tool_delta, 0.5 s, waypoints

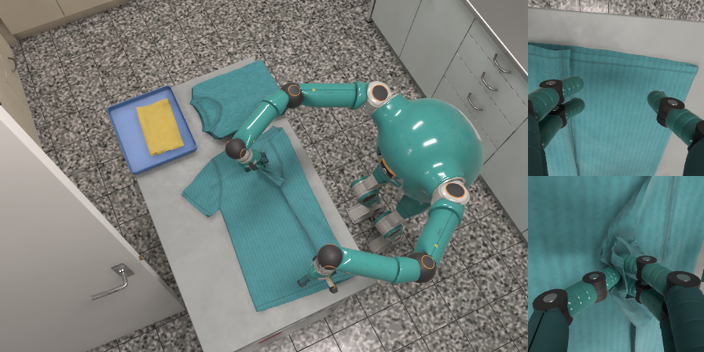R -32 1739 807, 33 93 16, 84 -37 40, 0, tips 0 -5 143, 12 8 146, -12 7 146. L 150 1632 346, -12 99 -6, -90 -13 -42, 59, tips 0 39 146, 12 -38 147, -12 -38 147. Base. Camera 1794, -1 92 40, 100 1 0

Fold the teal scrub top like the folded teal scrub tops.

R501495502499500500500t500512494i500489495m500488495 L500500500500500500501t500500500
